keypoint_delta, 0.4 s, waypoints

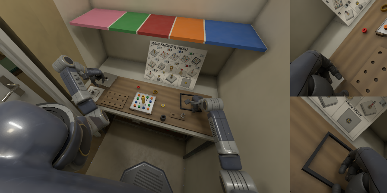R 316 641 395, 0 100 0, 18 0 98, 11, tips 18 28 106, 18 65 108, 6 43 74, -10 40 66, -21 39 60. L -295 530 512, 0 100 0, -61 0 -79, 13, tips 16 -27 124, 15 -67 126, 6 -43 74, -10 -40 66, -21 -39 60. Camera 689, 0 80 61, 100 0 0

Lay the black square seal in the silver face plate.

R503542498502501504500501495t500500500i500500500m500500500r500500500l500500500 L500500500t500500500i500500500m500500500r500500500l500500500
